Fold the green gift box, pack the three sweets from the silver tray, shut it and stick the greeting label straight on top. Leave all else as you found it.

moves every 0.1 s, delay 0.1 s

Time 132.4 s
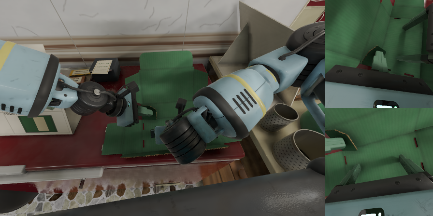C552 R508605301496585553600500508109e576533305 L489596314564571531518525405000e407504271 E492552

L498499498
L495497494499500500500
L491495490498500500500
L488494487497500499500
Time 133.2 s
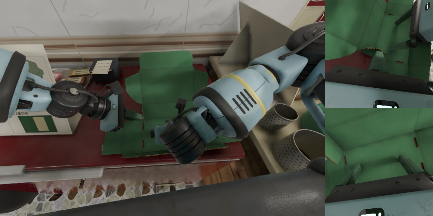C552 R508605301496585553600500508109e575533305 L478592305566572523516516403000e395501262 E492552

L482493469491504498500e474500477
L486493464491504498500e472505476
L491493461489505498500e474508478
L497494460487505498500e479511483
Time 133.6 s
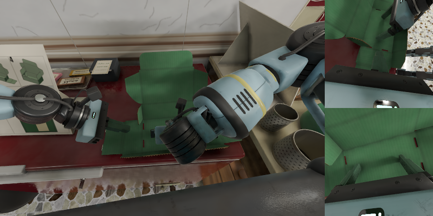C552 R508605301496585553600500508109e576533305 L472589289569572508510502401000e384502252 E492552

L500496461487505498500e481514487
L501499463488505498500e483517491
L504505468492503498500e488516495
L506512473e494513500
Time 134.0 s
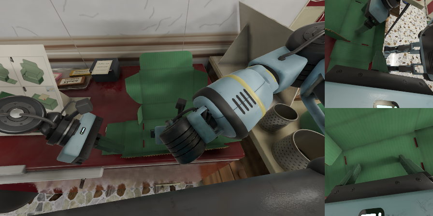C552 R508605301496585553600500508109e576533305 L473589273571570493504485401000e377509247 E492552

L507516481e499510506
L507518488e503509511
L506516494e504509512
L505512498e504507510
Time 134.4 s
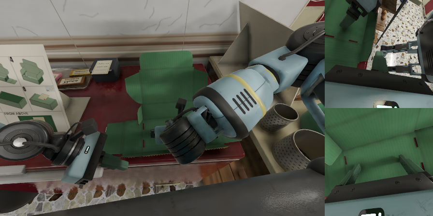C552 R508605301496585553600500508109e575533305 L475596266572569492504485401000e377513251 E492552

hold
hold
L500500502
L500501501
R502511500498502500475
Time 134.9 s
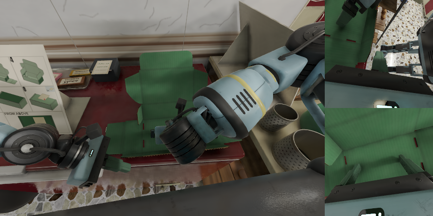C552 R508605301496585553600500508109e575533305 L476597266572569492504485401000e378514253 E492552

hold
hold
R501511501
R501510502498501500473
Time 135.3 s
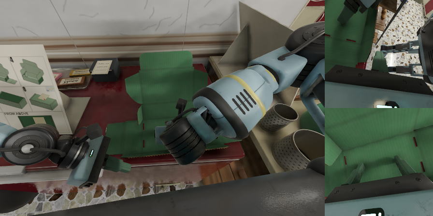C552 R509605301496585553600500507087e575534305 L476598266572569492504485401000e378514253 E492552

hold
hold
hold
hold
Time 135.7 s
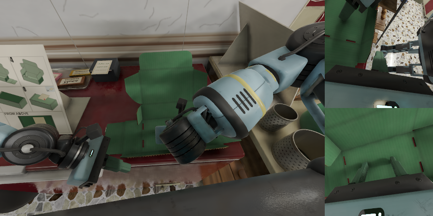C552 R509605301497585553600500506063e575534305 L476598266572569492504485401000e378514253 E492552

hold
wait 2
L499504505500501500500
L499507508e497512503
L498509511e495517502
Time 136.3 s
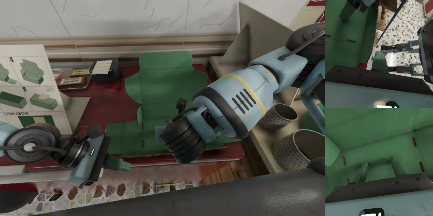C552 R509606301497585553600500506063e575534305 L476599268572569492503485401000e377516253 E492552

L496509512e494518500
R500511501 L495504512e492515496
L494500514e493512495
L496497514e495509496
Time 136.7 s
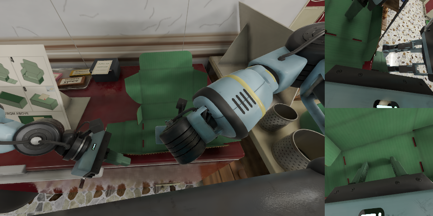C552 R509605301497585553600500506063e575534305 L474600272572569492503485401000e374523252 E492552

L497494513e496506497
L498494512e497506498
R500510501 L500494513e500504501
L502495513
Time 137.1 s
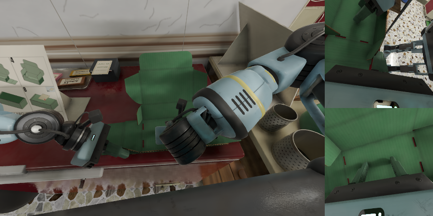C552 R509605301497585553600500506063e575534305 L473598277571569492503485401000e373525251 E492552

L504494514
L506495513
L507496512
L508498511499500499500
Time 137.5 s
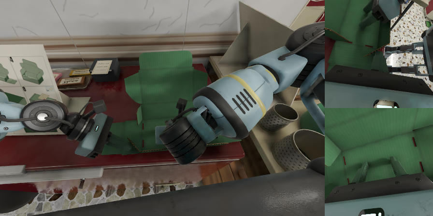C552 R509605301497585553600500506063e575534305 L476595282571570492503485401000e375524254 E492552

L508499511498501499500
L509500510498501499500
L510501510498500498500
L511502508498500498500
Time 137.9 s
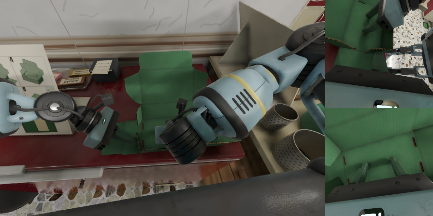C552 R509605301497585553600500506063e575534305 L480595286573568489502482402000e378527259 E492552

L512502506498501499500
L513503505498501499500
L512503504
L511503503499500499500
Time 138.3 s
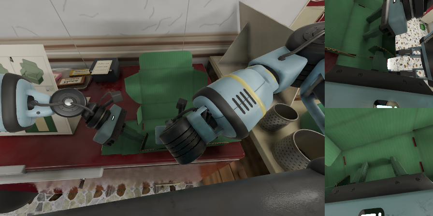C552 R509605301497585553600500506063e575534305 L485596288573566486500480402000e382528263 E492552

L509504501
L508504499
L507502499
L507502498
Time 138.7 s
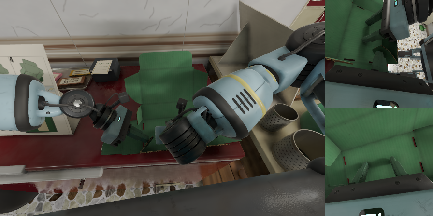C552 R509605301497585553600500506063e575534305 L489597287574566486500479402000e385529266 E492552

L507503497
L507503497
L506503498
L505503497
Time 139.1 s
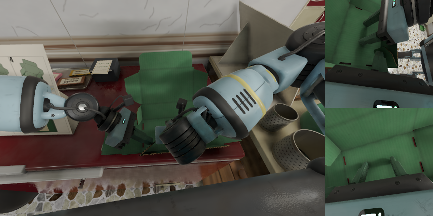C552 R509605301497585553600500506062e575534305 L491598286574566486500479402000e387528268 E492552

L505503496
L505503496
L505503497
L503503497
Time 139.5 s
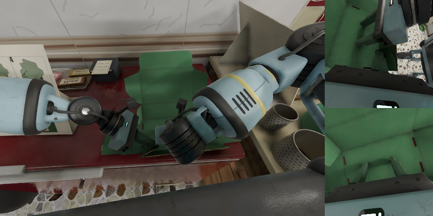C552 R509605301497585553600500506062e575534305 L494599284574566486500479402000e389527269 E492552

L502502498
hold
hold
hold
L496499503
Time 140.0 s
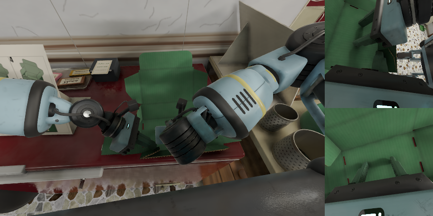C552 R509605301497585553600500506062e575534305 L494599283574566486500479402000e389527269 E492552

L492498506
L486496509
L481494510
L476491508501500506500
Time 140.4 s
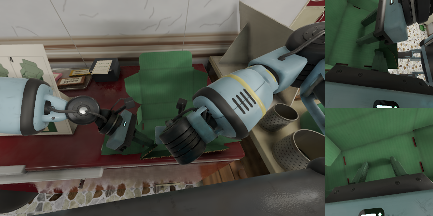C552 R509605301497585553600500506062e575534305 L490597286574566486500479402000e385528265 E492552

L471490506502500512500
L468492506503500515500
L468496505503500515500e498475488
L469500505503500516500e498483490
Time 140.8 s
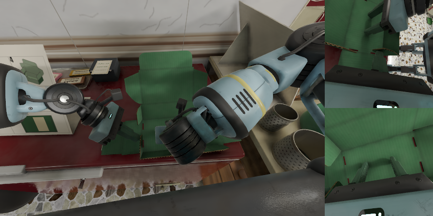C552 R509605301497585553600500506062e575534305 L477594288562578489503483402000e383516260 E492552

L471503505503500516500e499488493
R501511501 L472503505503500516500e499491494
L472503505503500516500e499493495
L472505505503500516500e499495496
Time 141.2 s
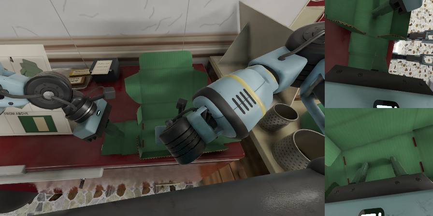C552 R509605301496585553600500506062e575534305 L464594290542591493507489401000e382512257 E492552

R500510501 L472506506503500515500e499497498
L472510506503500515500e500501501
L473513507503500516500e501504503
R501511501 L475515506503500515500e502507505
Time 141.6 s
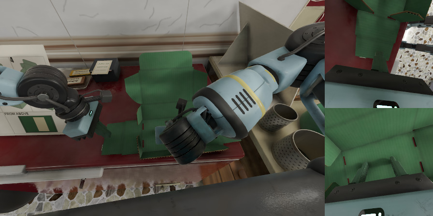C552 R509605301497585553600500506062e575534305 L452598292520598498509496400000e382513257 E492552

L479515506503499513500e501509506
L487513504502499508500e500510505
R500510501 L495512502e499511504
L498509501e498508502
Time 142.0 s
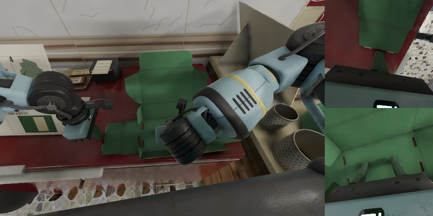C552 R509605301497585553600500506062e575533305 L444603293504600501510501400000e381517259 E492552

L499506502
L500504501
R501511501
hold
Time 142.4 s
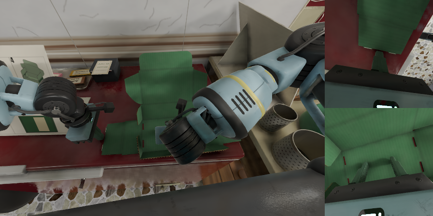C552 R509606301497585553600500506062e575534305 L444606294504600501510501401000e381519259 E492552

hold
L500501501
L500502501499501501500
L500503500
L500503500
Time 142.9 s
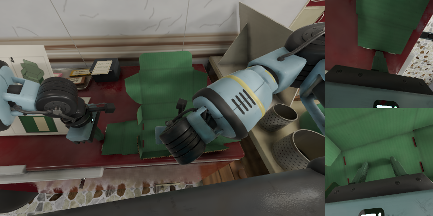C552 R509606301496585553600500506062e575534305 L444606293503600500509500400000e382519260 E492552

L500503501
L500503501
L500503501
hold
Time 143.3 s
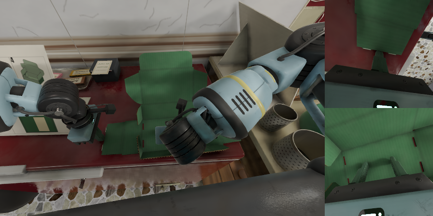C552 R509606301497585553600500506062e575534305 L444607293503600500509500400000e382519260 E492552

L500501501
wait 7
L501501501
L502501501
L503501501
hold
hold
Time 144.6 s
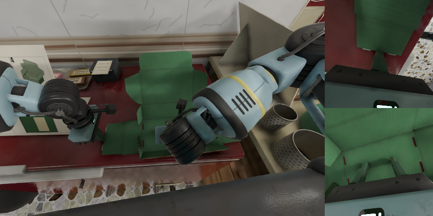C552 R509606301497585553600500506062e575534305 L445607293503600500509500400000e382519260 E492552

L502501501
hold
L502500502
hold
L503499502
hold
L503498501
L502497501
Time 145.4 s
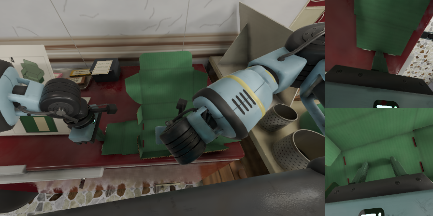C552 R509606301497585553600500506062e576534305 L445607293503600500509500400000e383519261 E492552

L503497502
L503497502
L503496502500500497500
L503495502501500496500
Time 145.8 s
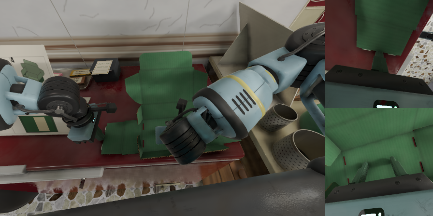C552 R509606301497585553600500506062e576534305 L445605293504600500509500400000e382518260 E492552

L503494501501500495500
L503494501501500495500
L502495502500500496500
L502495502500500496500
